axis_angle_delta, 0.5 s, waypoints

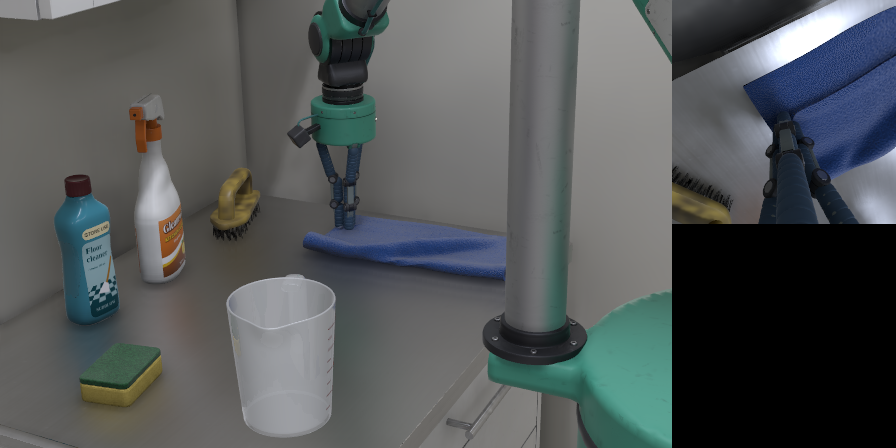R 602 730 21, 0 0 -100, 33 -94 0, 6. Camera -871 -58 668, 82 45 -36, 47 -88 -3

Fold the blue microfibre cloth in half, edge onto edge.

position: 0.6 -1.0 8.4; rotation: 0.90 -0.43 -0.03 12.7; gripper: 0.0
